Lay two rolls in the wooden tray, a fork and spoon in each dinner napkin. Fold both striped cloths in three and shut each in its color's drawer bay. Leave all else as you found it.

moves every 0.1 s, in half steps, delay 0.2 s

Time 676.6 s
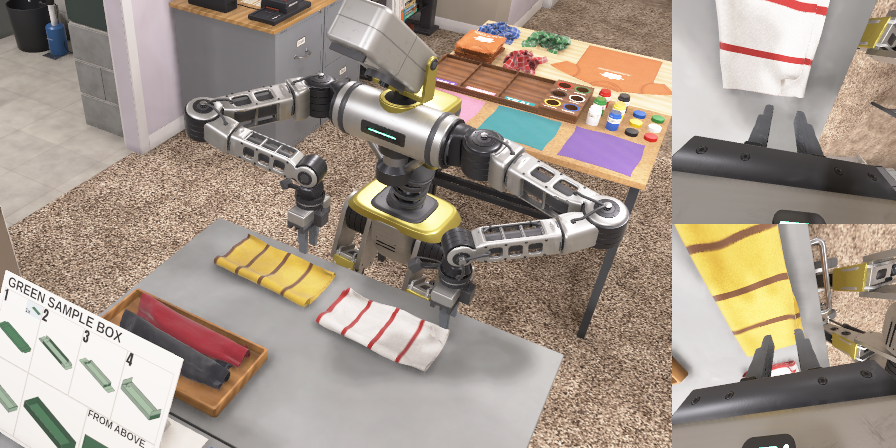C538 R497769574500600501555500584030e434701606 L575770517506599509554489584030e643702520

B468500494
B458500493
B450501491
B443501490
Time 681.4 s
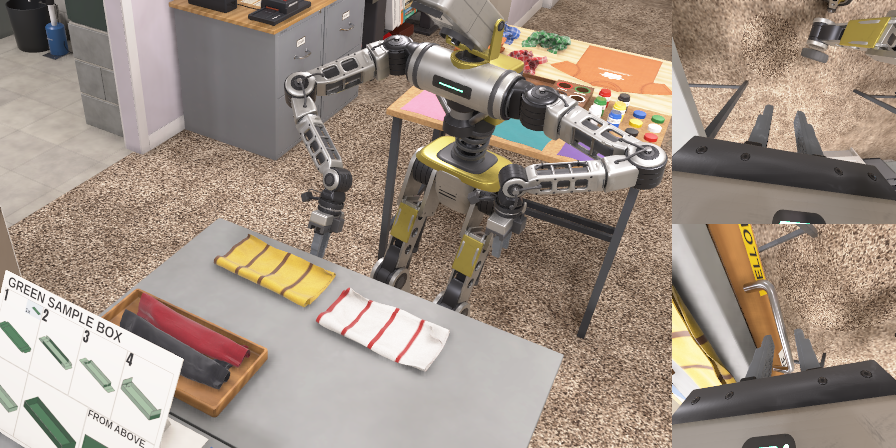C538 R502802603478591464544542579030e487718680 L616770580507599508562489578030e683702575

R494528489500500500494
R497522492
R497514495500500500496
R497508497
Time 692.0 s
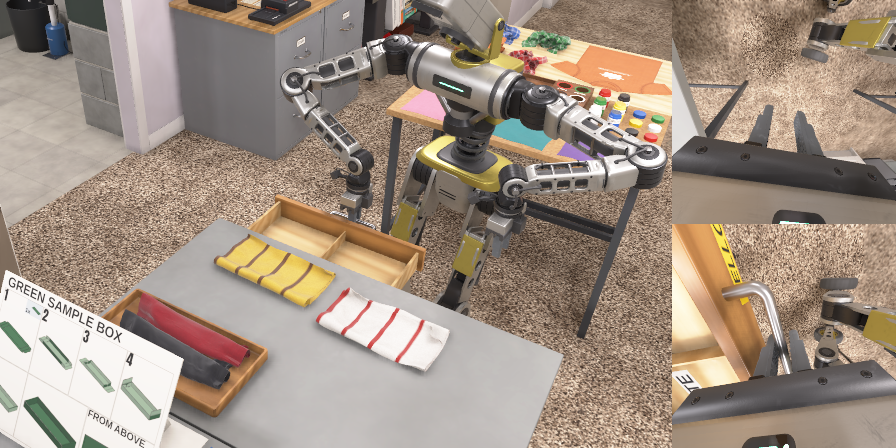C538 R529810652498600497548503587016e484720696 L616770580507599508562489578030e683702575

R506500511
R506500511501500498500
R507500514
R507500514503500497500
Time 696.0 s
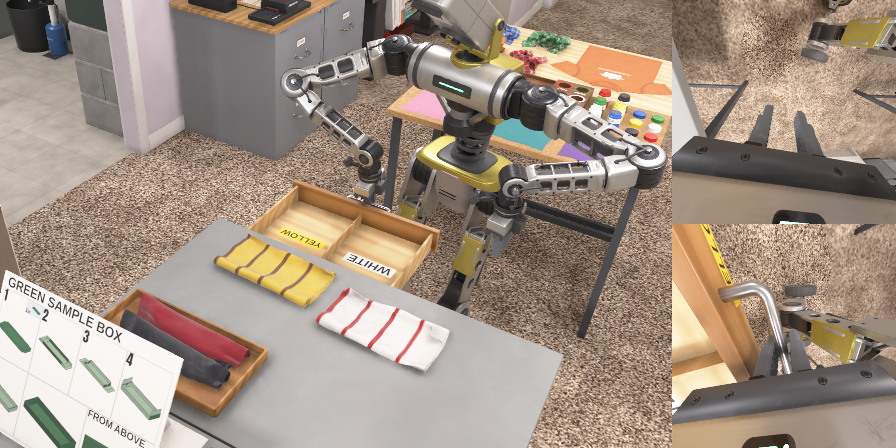C538 R542810675508599513548484586017e484723703 L616770580507599508562489578030e683702575

R500500500500500500500
hold
hold
hold
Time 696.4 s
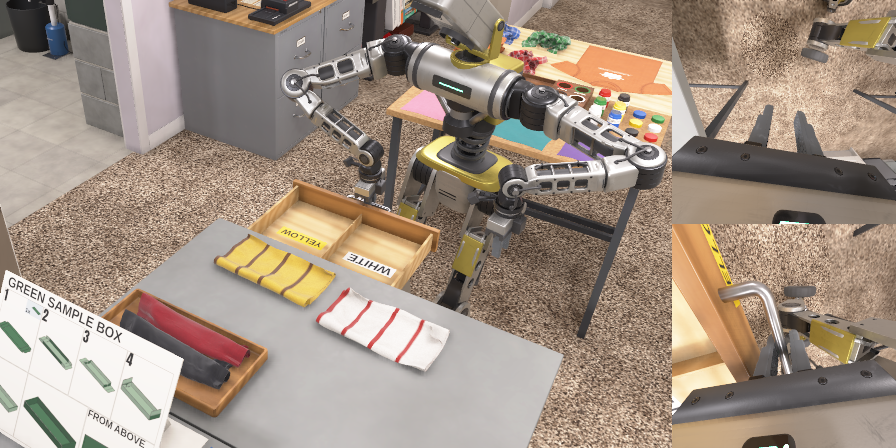C538 R542810675508599514548484586016e484723703 L616770580507599508562489578030e683702575

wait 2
R502482501501500498505 L490496499497500503500
R500458500501500498508 L474490499492500506505
R497430495 L454484498489500509500
R491416489499502502500 L439480497489498509500
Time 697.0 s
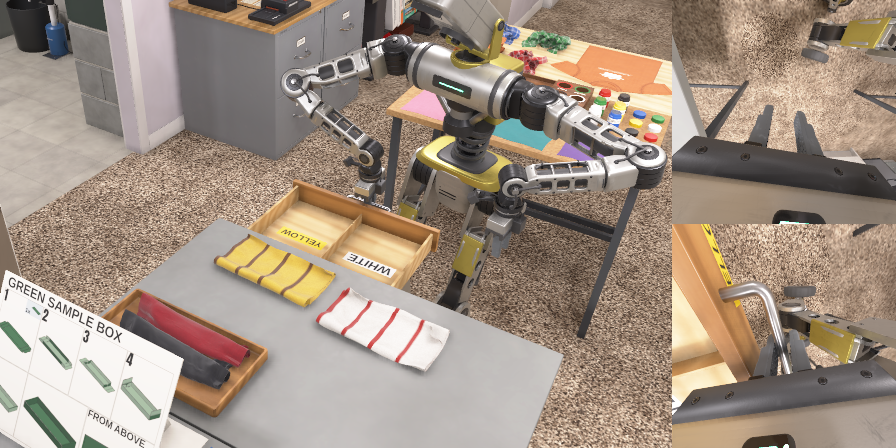C538 R542807675509599514547483586024e483721704 L614769580505600507562491578032e682702574

R479420479 L425476496492498506500
R462430467497502503504 L417476495496496502500
R449442458495502503500e494448513 L419480496
R440454453493502505500 L426482497500496500503
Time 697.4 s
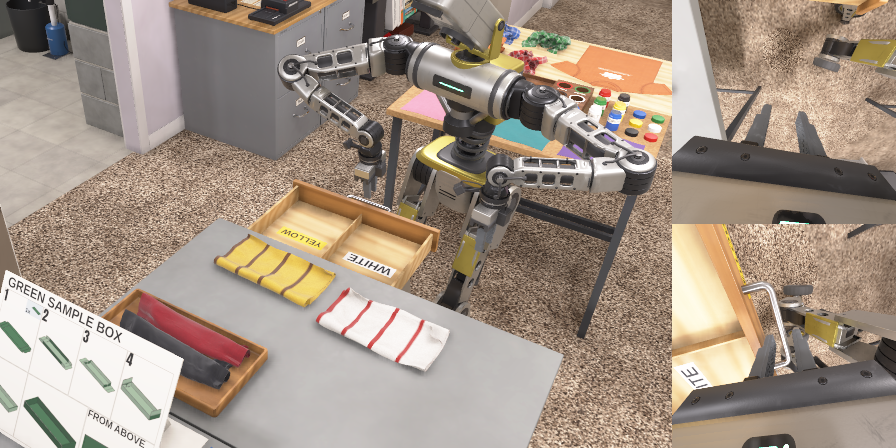C538 R539790672508599513549485586028e481710707 L600765579500600500561500579035e669704567

R434462448493502505500 L432484496
R431466448493502505500 L433486498502498501496
R430470447493502505500 L436488498500496500500
R431474445493502505503 L436488498
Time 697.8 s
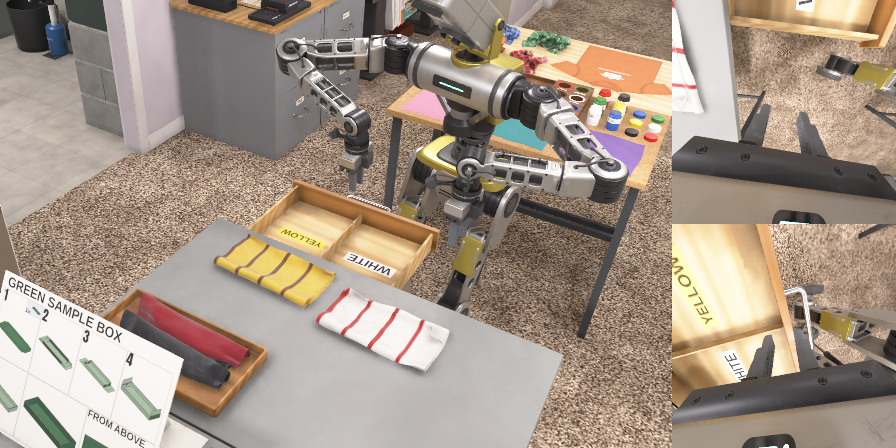C538 R525780661505600508550490586028e480702711 L584761578500600500559500581037e652705561

R432476447493502505500 L436490498499498502500e437490493
R431474445493502505504e499480489 L433492498499498502500e440492496
R432474444493500505500 L432492496500496500500
R431472443495500503500 L427494495500496500504
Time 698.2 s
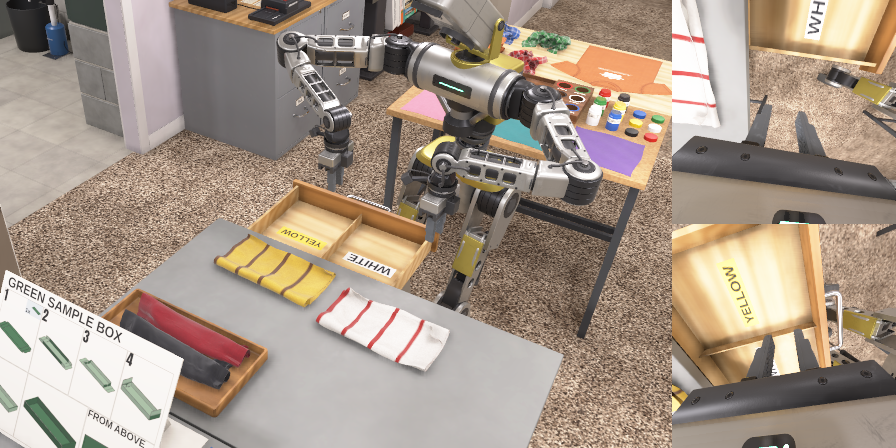C538 R510774650502600503552496585028e480698710 L570759578500600500557500582034e637704560

R431472443497500503500 L423496494
R433472442497500503500 L422496496499498502497
R435474441496500502500 L422496496
R433474442496500502500 L420496494497498503500
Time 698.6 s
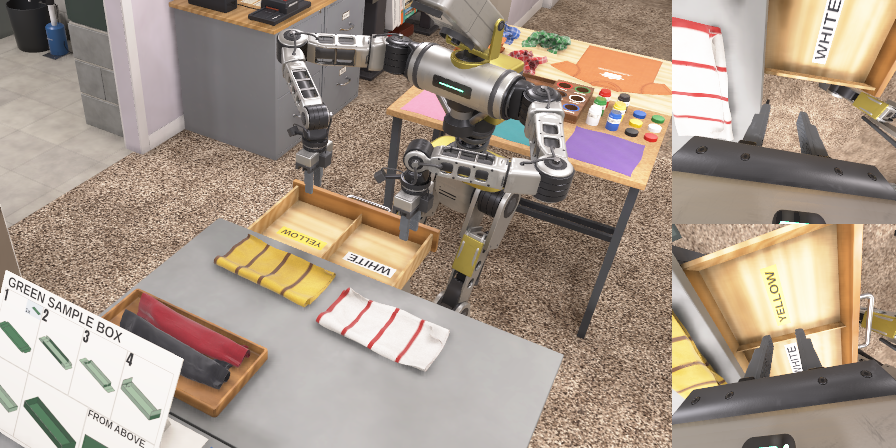C538 R495768637500600500552500585032e480696704 L553757577501600500555500583038e621704562

R433476442497500503504 L419498493497496503500
R433480442497500503500 L419498493497496503500
R435482441497500503500e510492445 L420498494497498503500
R435482441497500503497 L417498495497498503500
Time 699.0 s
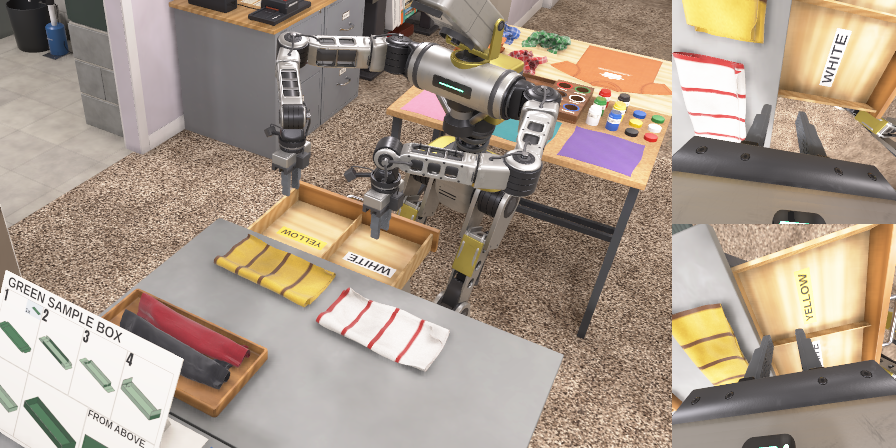C538 R480762624498600498552503585036e481695695 L535757576500600499553501585035e605704568

R435482438 L416496493497498503500
R436486439 L419496493496498505500
R448490450 L434498493
R465494464499500502500 L454500495496500502500
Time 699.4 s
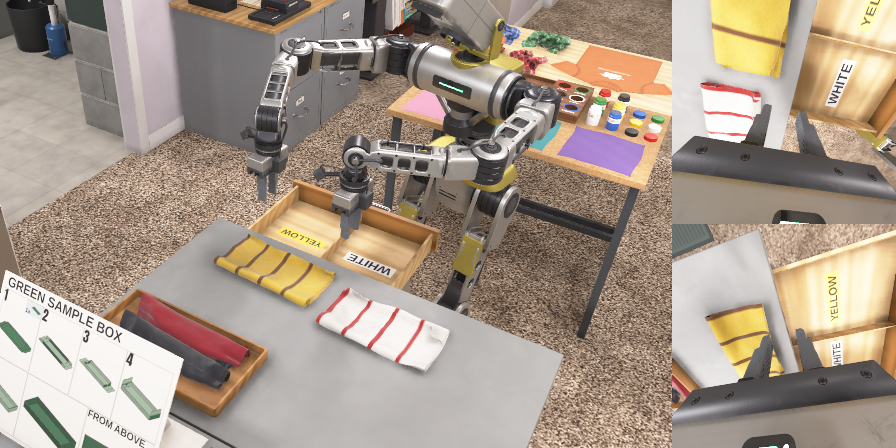C538 R466758611498600497552504585033e485695680 L517756574498600497552503585035e588702579

R482496481 L476498498
R492498493 L493500499499500502500
R498500499 L498500499
hold
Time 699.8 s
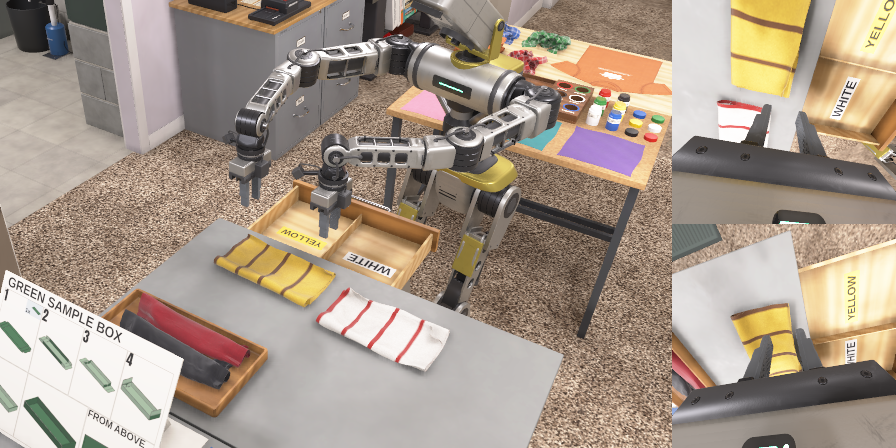C538 R459757604498600496552504585033e488696672 L509756574497600496552505585035e582702585

hold
hold
R500508500e500506500 L501510498e501502498
R500524500e500522500 L500524500e500518500
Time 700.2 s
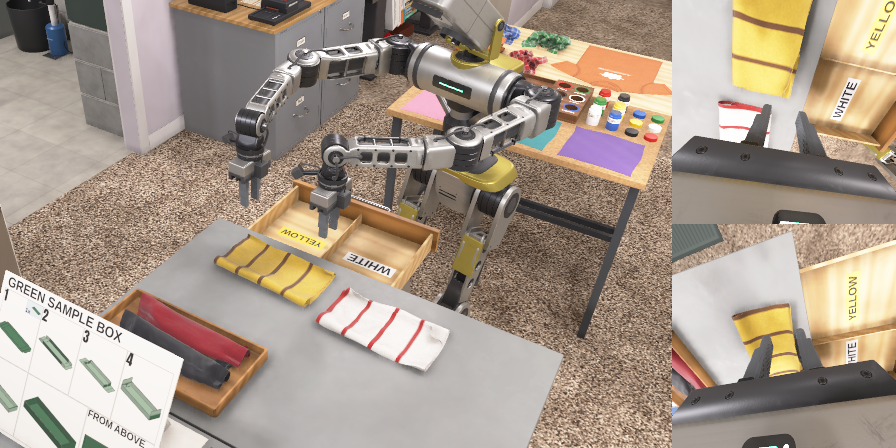C538 R459757604497600496552505585033e488696672 L509756574497600496552505585035e582702585

R500540500e500536500 L500538500e498534499
R500552500e500546500 L500550500e500546500
R500544500e500540500 L500544500e500542500
R500534500e500534500 L500534500e500534500
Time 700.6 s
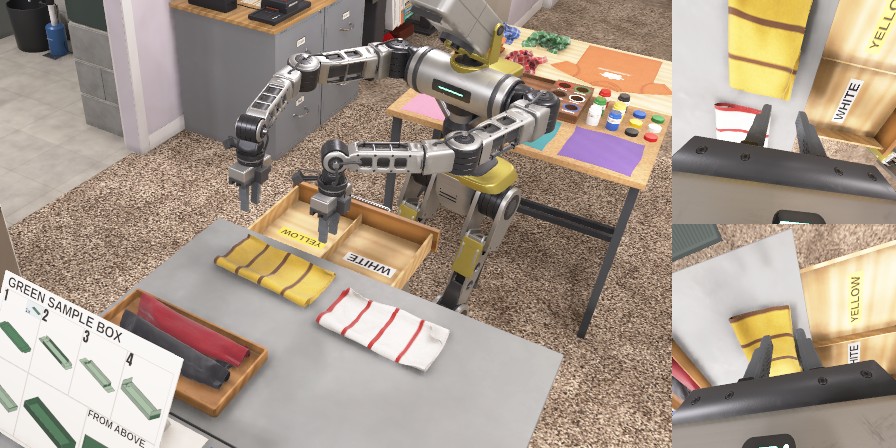C538 R459764604497600496552505585033e488703672 L509763574497600495552505586035e582708585

R500530500e500532500 L500532500e500532500
R500532500e500532500 L500532500e500532500
R500532500e500532500 L500532500e500532500
R500532500e500534500 L500532500e500532500
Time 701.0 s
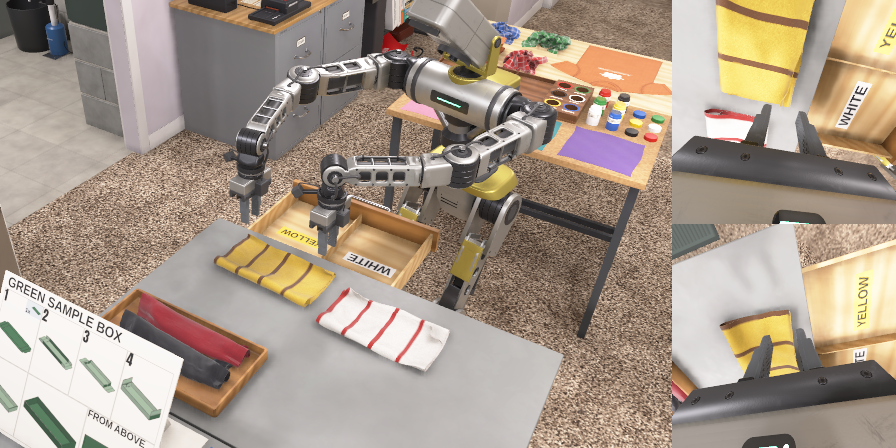C538 R459772604497600496552505585033e488711672 L509771573497600495552506586035e582716585

R500528500e500532500 L500528500e500530500
R500516500e500520500 L499514502e500522500
hold
L502500501
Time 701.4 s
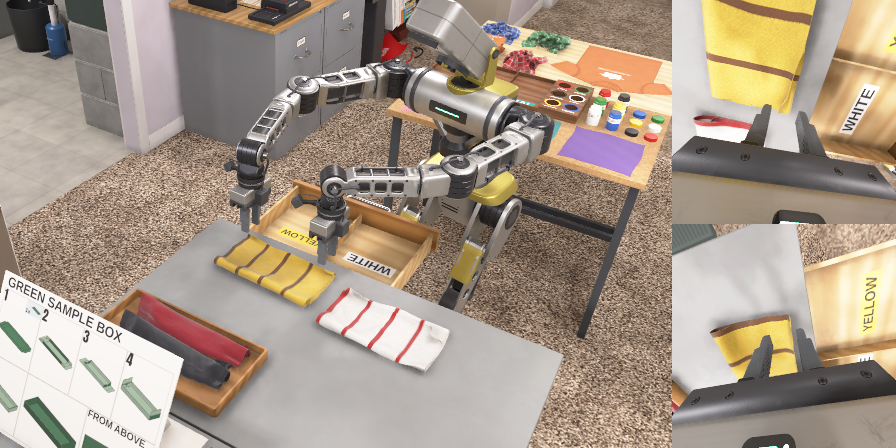C538 R459779604497600496552505585033e488717672 L509777573497600496552505586035e582722585

hold
hold
R501506498 L498508499
R501512496 L497516497501500498500
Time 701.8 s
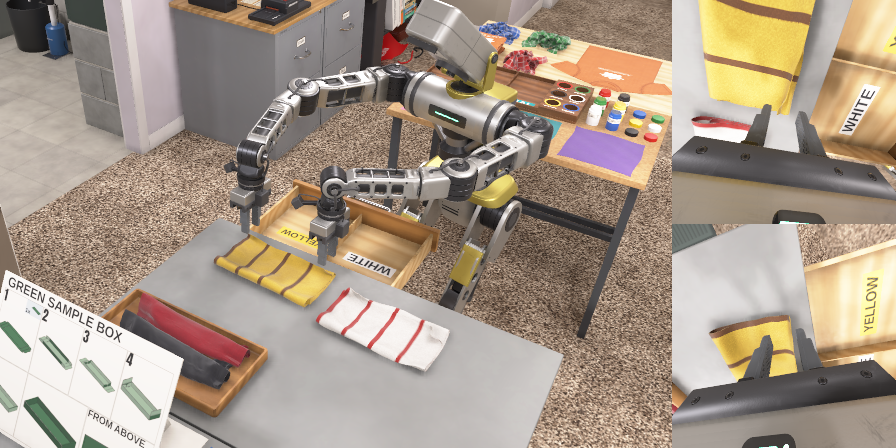C538 R459778604497600496552505585033e488717673 L509777574497600496552505586035e582722585

R501522496501500498500 L496526499
R501528496 L496534499501500498500
R503532497 L498536499
R503532497 L500534500
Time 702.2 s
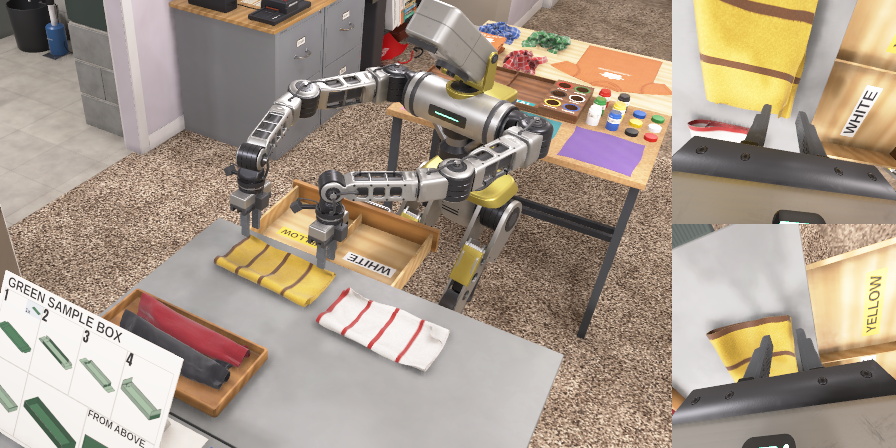C538 R459782603498600497552504585033e489719671 L508781573498600496552504586035e580725587

R500526500 L500528500
R500520500 L500520500
hold
hold
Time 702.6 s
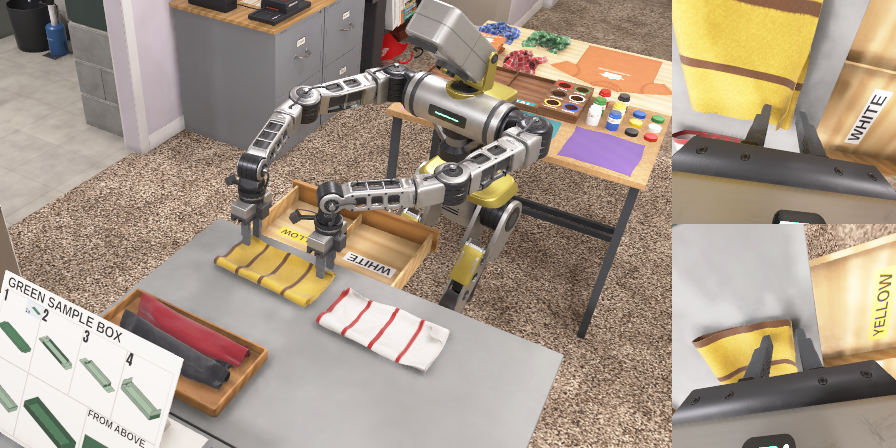C538 R460788603498600497552504585033e490722670 L508788573498600497552504586035e580728588

R500500500
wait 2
R500504500 L500504500
R500506500 L500506500
R500508500 L500508500
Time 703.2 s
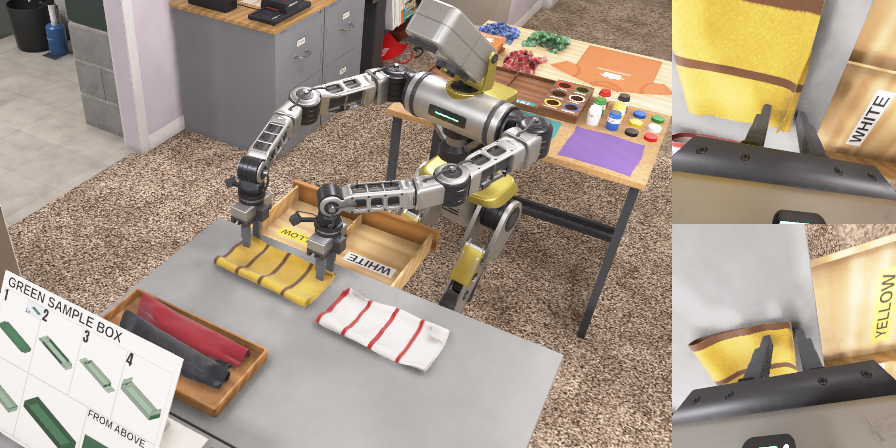C538 R460789603498600497552504585033e490723670 L508789573498600496552504586035e580729588

R500508500 L500508500
R500508500 L500508500
R500508500501498498496 L500508500501500498496
R500510500
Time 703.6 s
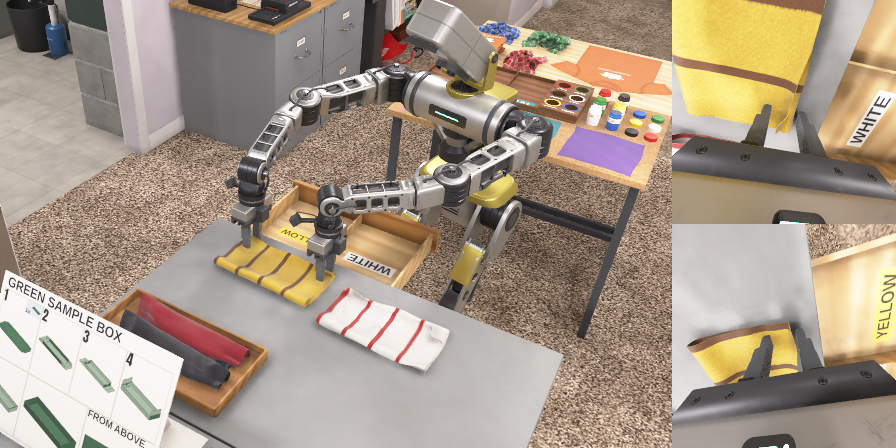C538 R460789603497600496552504585033e490723670 L508789573498600496552505586035e580729588

R502510501501500498496 L500508500501500498493
hold
R502510501501500498494 L502508501503500500496
hold
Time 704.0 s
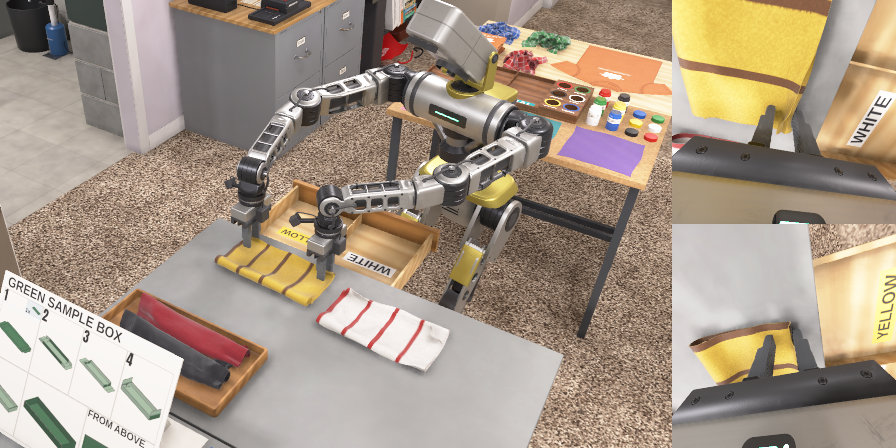C538 R460789603497600496551505586026e490723670 L508789573498600496552505585025e579729589

R500508503501500498495 L500508500501498498493
hold
R500510503501500498494 L502508501501500498495
hold
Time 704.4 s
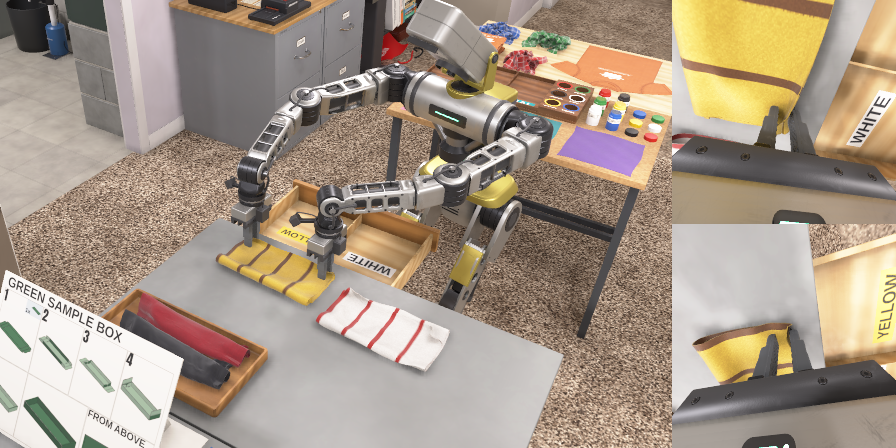C538 R460789603497600496551505586017e490723670 L508789573498600496551504586017e579729589

R502510501501500498496 L500508500501500498495
hold
R500508503501500498497 L501510498500500500497
L501508498
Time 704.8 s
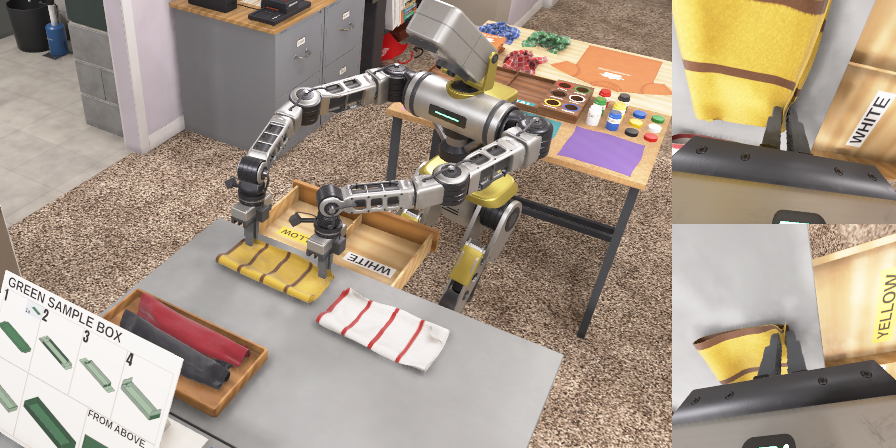C538 R460789603498600496551505586009e490723670 L508789573498600496551504586009e579729589

R500510503
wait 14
R500508503 L501510498
hold
R499510502 L503508500
hold
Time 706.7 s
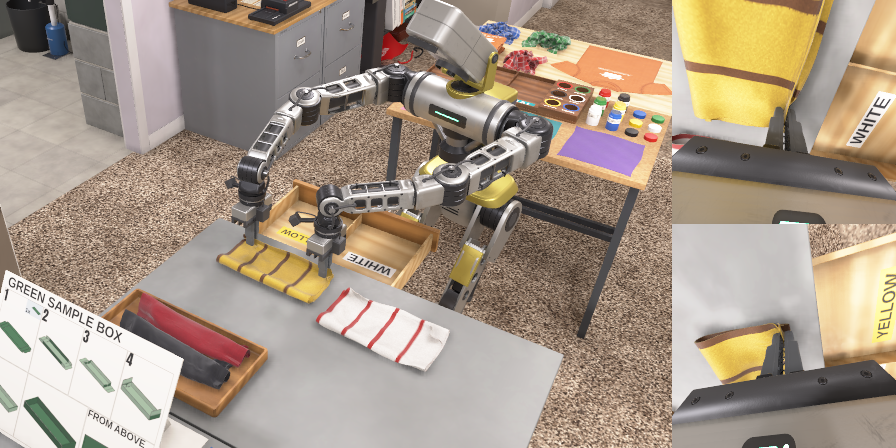C538 R460789603498600496551505586004e490723670 L508789573498600496552504586004e579729589

R500510503503500500500
hold
R499508502
hold
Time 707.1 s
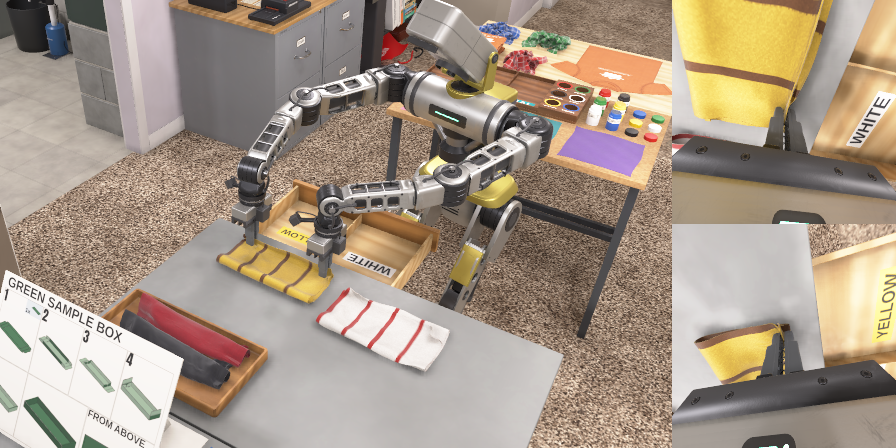C538 R460789603498600496551505586004e490723670 L508789574497600496552505586004e580729589

R499510502
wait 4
L503510497
hold
L501508498
hold
hold
hold
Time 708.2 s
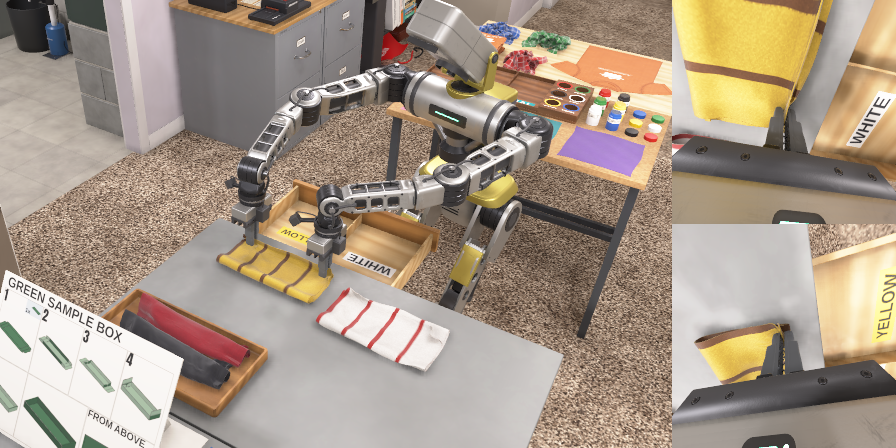C538 R460789603498600496551504586004e490723670 L508789574498600496552504586004e580729589

R500508503
hold
R499510502
hold
hold
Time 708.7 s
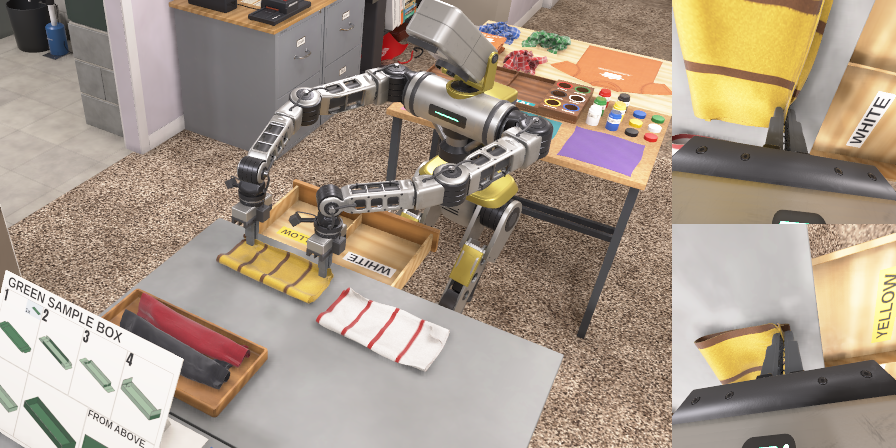C538 R460789603498600496551505586004e490723670 L508789574498600496552504586004e580729589

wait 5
R499508502
hold
hold
R499510502
hold
hold
hold
hold
L501510498
hold
hold
R499508502
hold
hold
L503508497
R499500502 L503500497
R497488500500500500500 L501490498
R497472500497500500500 L501474498497500500500
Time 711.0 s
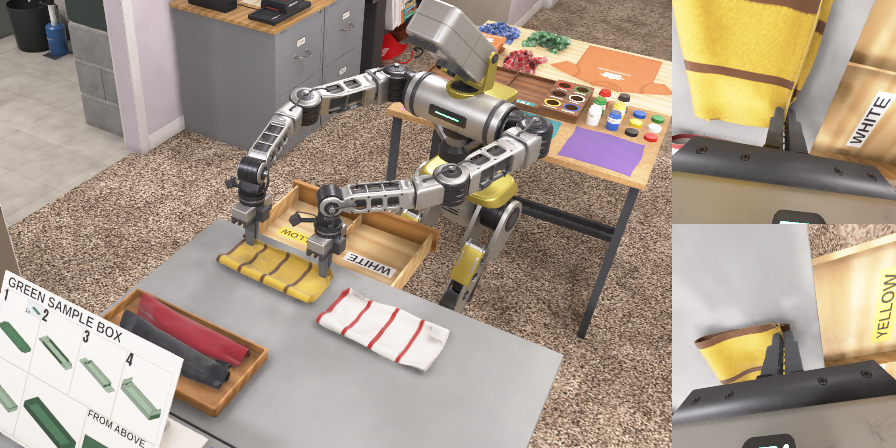C538 R460789603498600496551504586004e490723670 L508789573498600496552504586004e580729589

R497460500496500502500 L500462497496500502500
R497456497495500503495 L498458496495500503500
R497458495495500503500 L497458495495500503500
R497458492495500503500 L497458495495500503500
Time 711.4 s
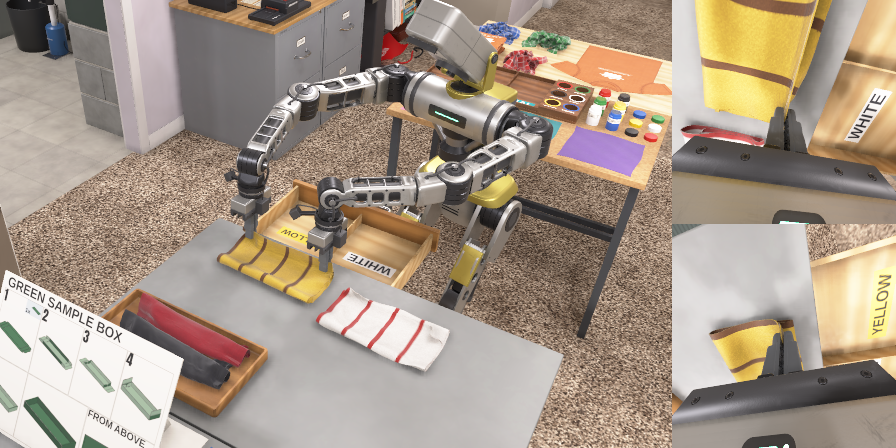C538 R459781602497600493551507586002e488719672 L508782573496600494551507585004e581725586

R497460492495500503500 L498458493495500503500
R497466495495500503500 L498468493495500503500
R498476496 L497476495
R497488497499500502500
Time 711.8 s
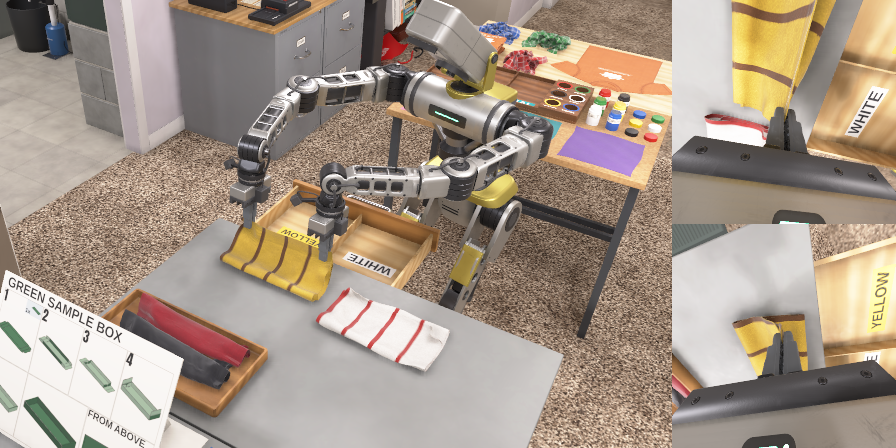C538 R458773601494599489551512585002e488715674 L507773571494599489551512585004e582721585

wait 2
L500500500
hold
R502502501
R505510504500502500500
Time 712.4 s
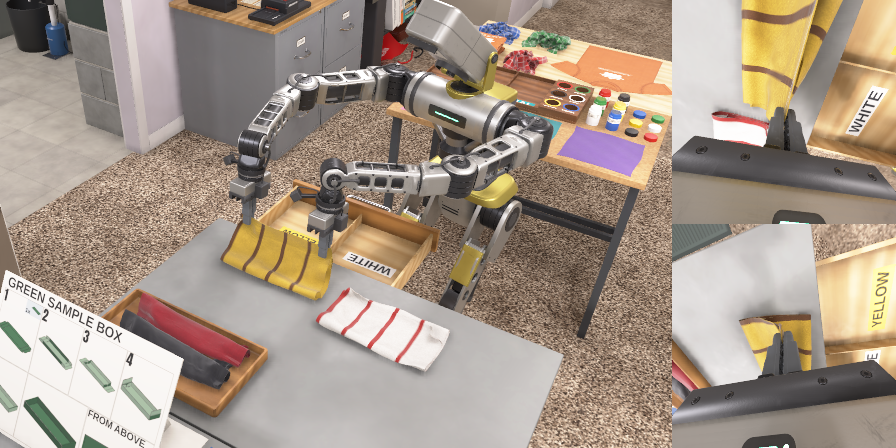C538 R458771601494599489551513585002e488714674 L507772571494599489551512585004e582720585

R510520506503502497500
R516532509505502497500
R518540510507502495500
R518544510507502495500
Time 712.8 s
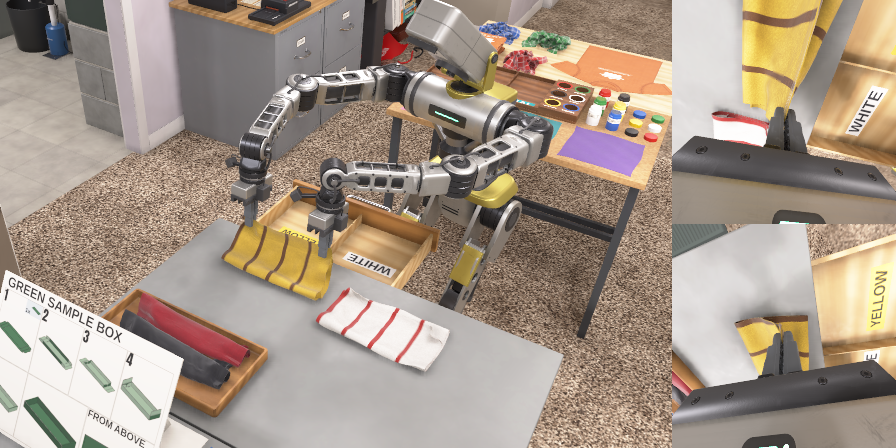C538 R460775602495599491552510585002e487716675 L507772571494599489551512585004e582720585

R516544509507504495500
R513536506505504497500
R507526504505502497500
R503512503
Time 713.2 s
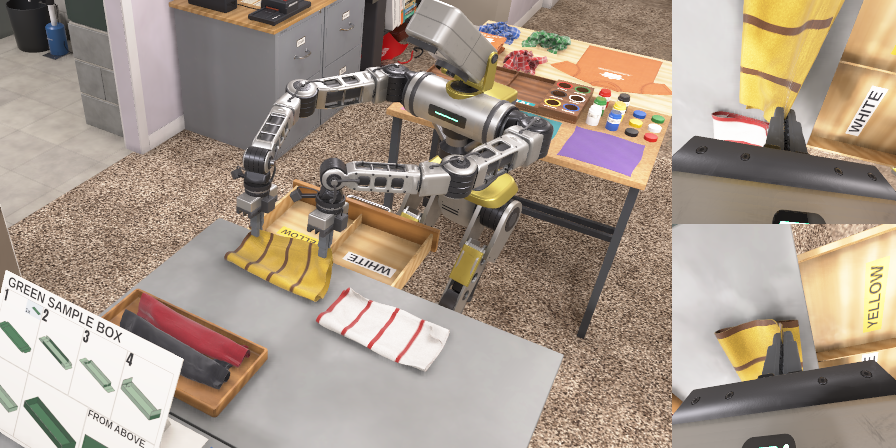C538 R464784604498600496554504584002e488720674 L507772571494599489551512585004e582720585

hold
hold
hold
R500500500500500500514
R500500500500500500512
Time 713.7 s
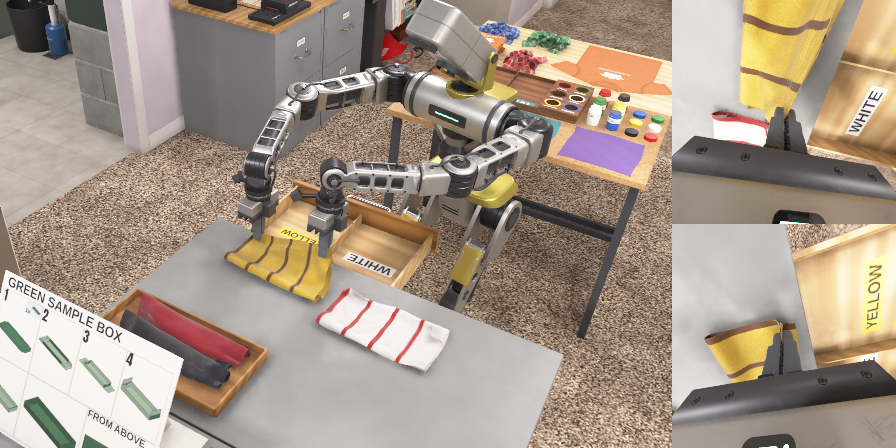C538 R464786604499600497554503584002e488720673 L507772571494599489551512585004e582720585

R500500500500500500513
hold
R500500500500500500514
hold
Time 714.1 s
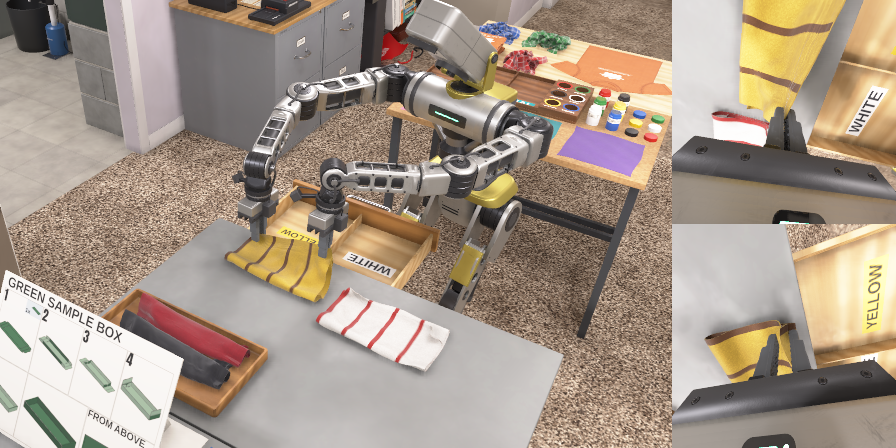C538 R464786604499600497554503584028e488720673 L507772571494599489551512585004e582720585

hold
hold
R498500496500500500497
R496502489500500500493
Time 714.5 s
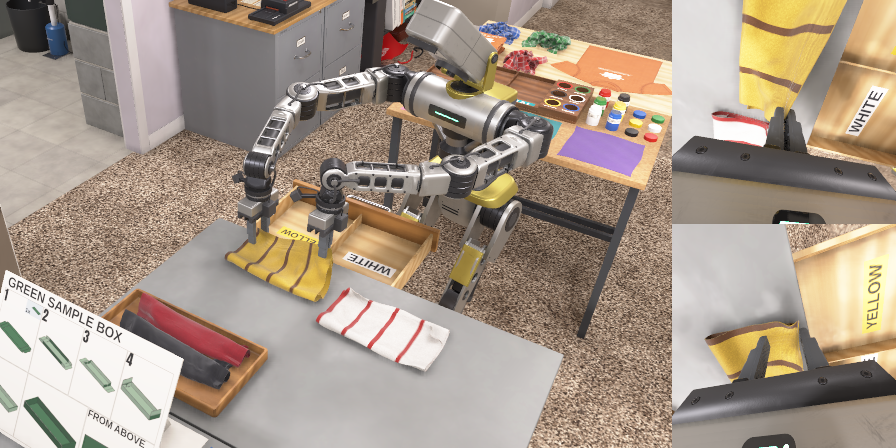C538 R464786604499600497554503584042e488720673 L507772571494599489551512585004e582720585

R495504485
R492508485
R495510490
R498512496
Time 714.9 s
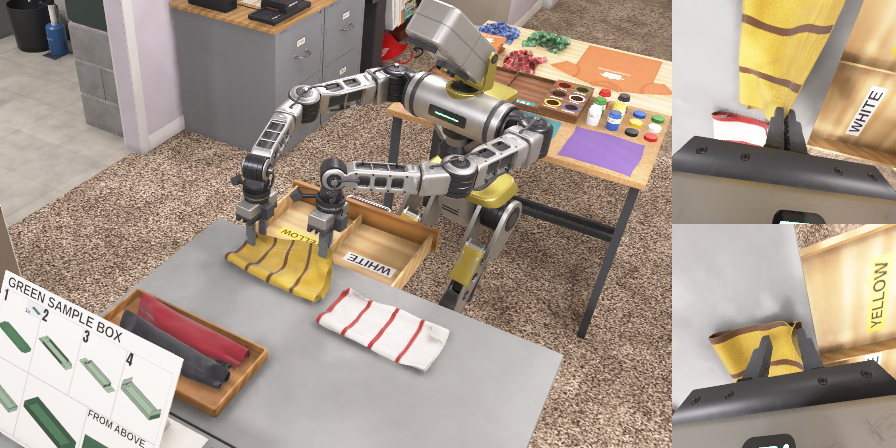C538 R463787601499600498554502584035e490722669 L507772571494599489551512585004e582720585

hold
hold
hold
hold
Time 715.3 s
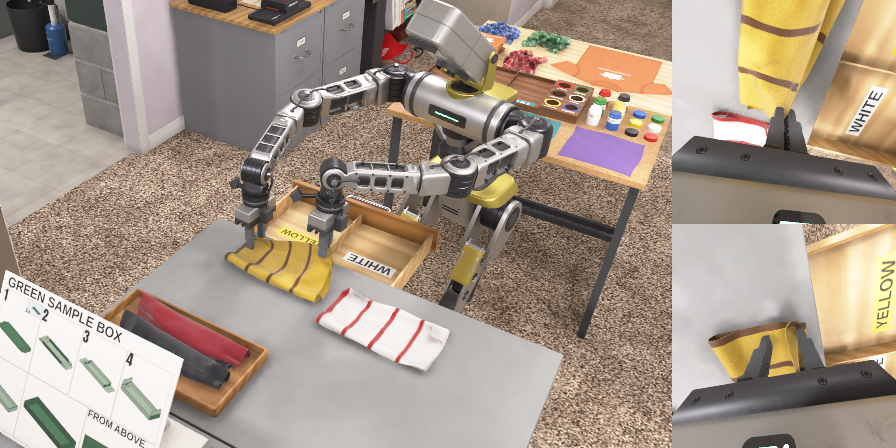C538 R463788601499600498554503584035e491723668 L507772571494599489551512585004e582720585

hold
R500502500
R500506500
R500508500
R500508500
R502510501
R502508501500500500496
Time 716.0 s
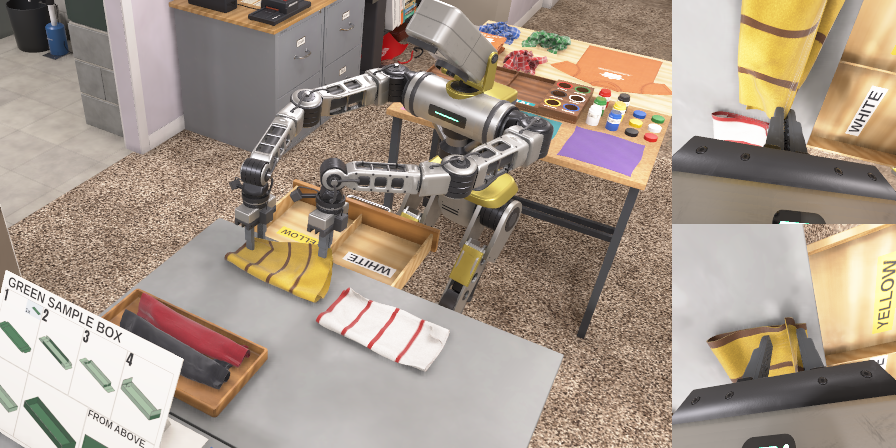C538 R463789601499600497554503584035e491723668 L507772571494599489551513585004e582720585

hold
R500510500500500500497
hold
R499508502
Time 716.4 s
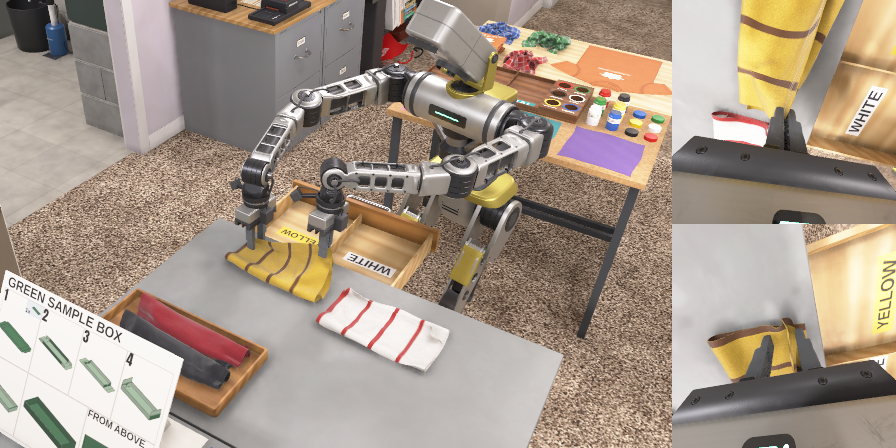C538 R463789601499600497555503584029e491723668 L507772571494599489551513585004e582720585

R499508502500500500497
hold
hold
R500510500500500500496
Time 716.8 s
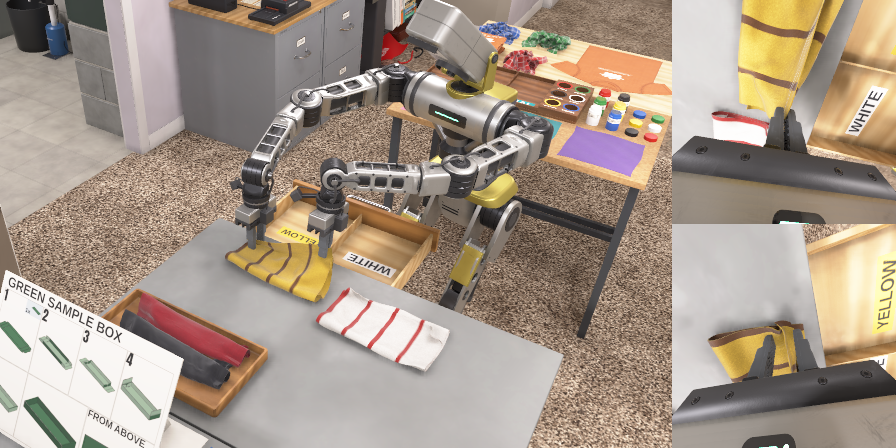C538 R463789601499600497555503584026e491723668 L507772571494599489551513585004e582720585

hold
R500508500500500500497
hold
R497510500500500500497
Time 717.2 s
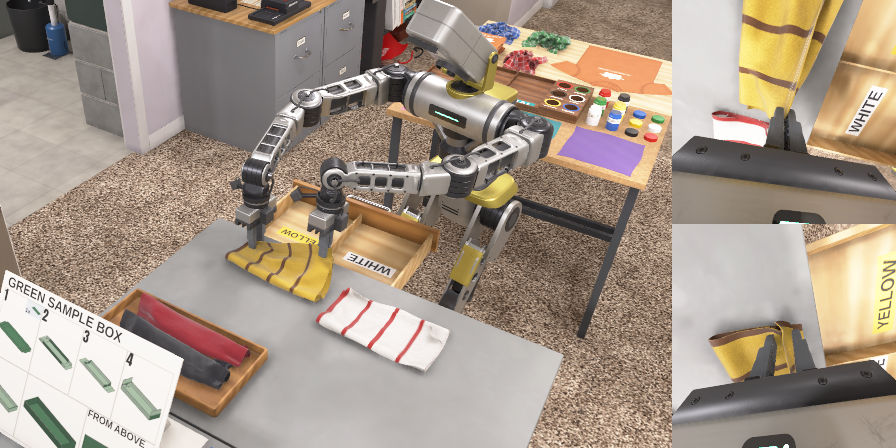C538 R463789601498600497555503584021e491723668 L507772571494599489551513585004e582720585

hold
R499508502500500500493
hold
R499508502501500498497
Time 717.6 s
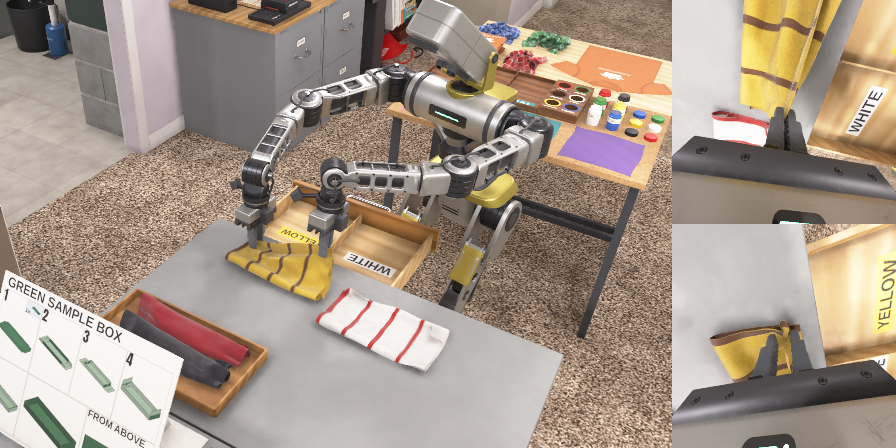C538 R463789601498600497555503584012e491723668 L507772571494599489551513585004e582720585

hold
R500510500500500500496
hold
hold
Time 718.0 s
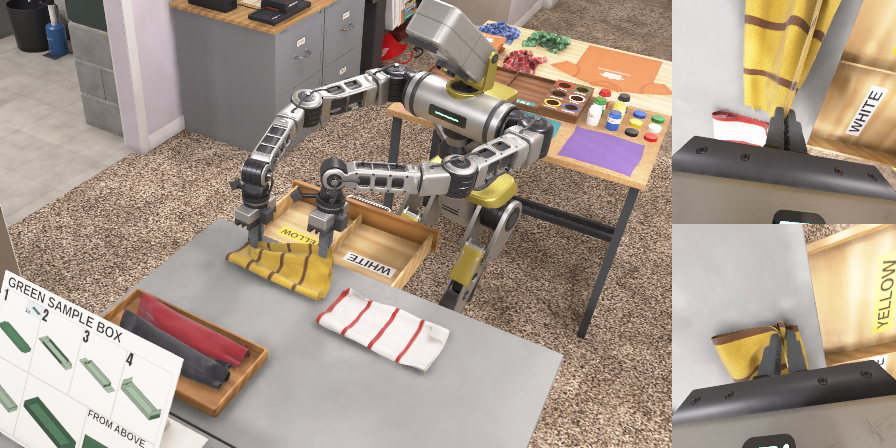C538 R463789601499600497555503584005e491723668 L507772571494599489551513585004e582720585

R499510502
R499508502
hold
hold
hold
hold
R499510502
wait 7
R500508503
hold
R499510502
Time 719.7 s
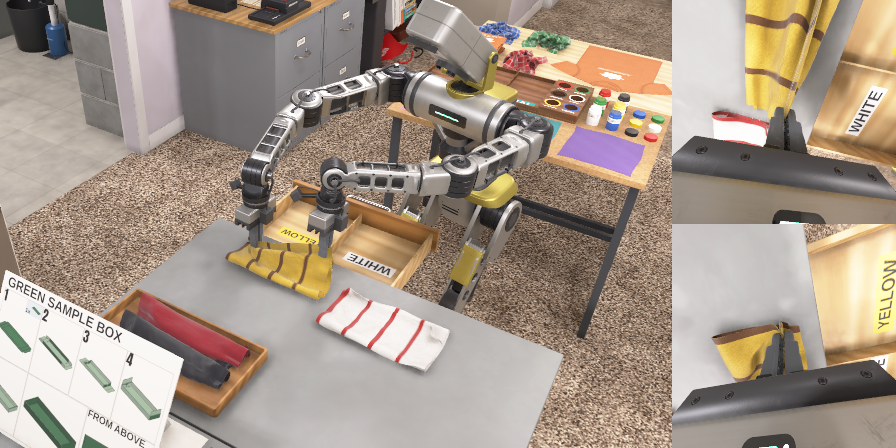C538 R463789601499600497555503584004e491723668 L507772571494599489551513585004e582720585

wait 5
R499508502
hold
hold
hold
R499510502
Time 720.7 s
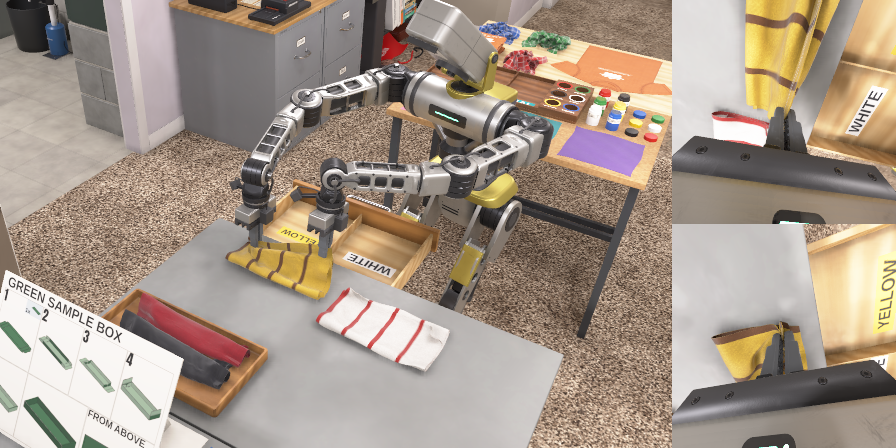C538 R463789601499600497555503584004e491723668 L507772571494599489551513585004e582720585

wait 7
R499508502
hold
hold
hold
R499510502
hold
hold
hold
hold
hold
hold
R500508503
hold
R499510502
hold
hold
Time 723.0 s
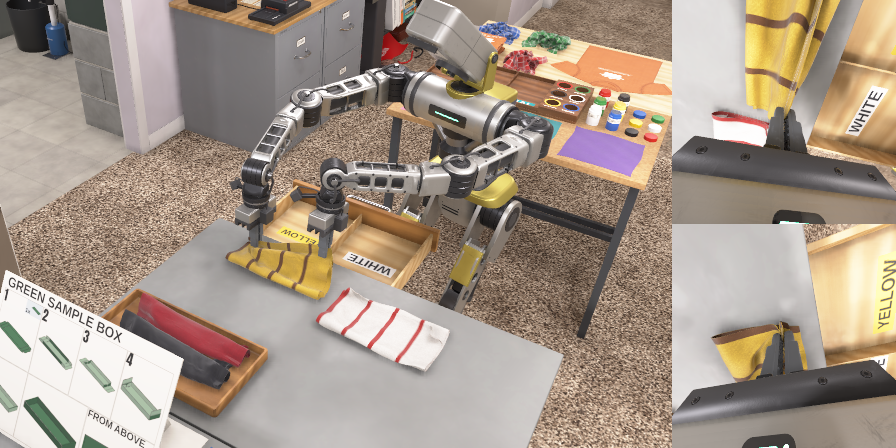C538 R463789601498600497555503584004e491723668 L507772571494599489551513585004e582720585

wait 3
R499508502
hold
hold
R499500502500500500500
R499496502
R497490500499500502500
R497480500
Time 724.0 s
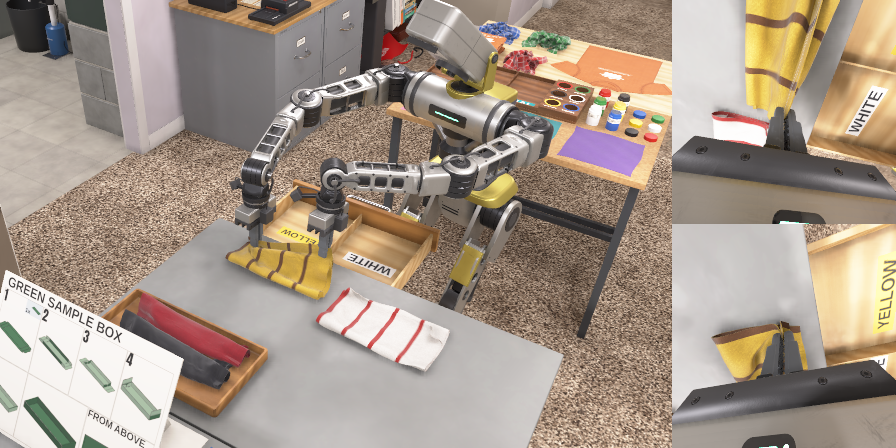C538 R463789601499600497554503584003e491723668 L507772571494599489551512585004e582720585

R496476502496500502500
R497476500
R497480500499500502500
R498486499499500502500
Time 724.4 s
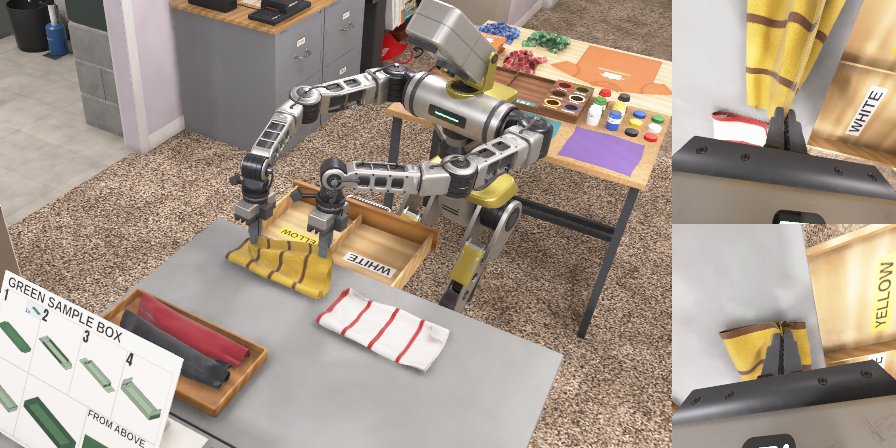C538 R462785601497600495554506584003e489720671 L507772571494599489551512585004e582720585

R498492499
hold
hold
hold
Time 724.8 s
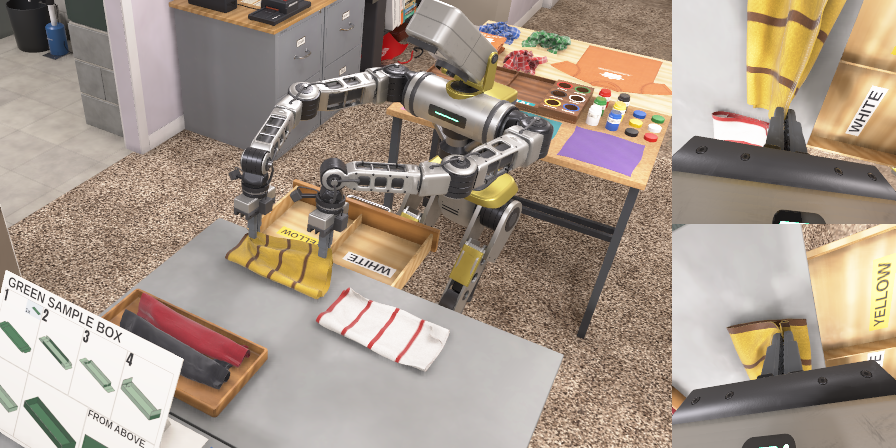C538 R462782601497600494554507584003e489719671 L507772571494599489551512585004e582720585

hold
R502506501 L502502504
R503510500501500498500 L506506508
R502516501 L509508511
R503518500503500500500 L511510512
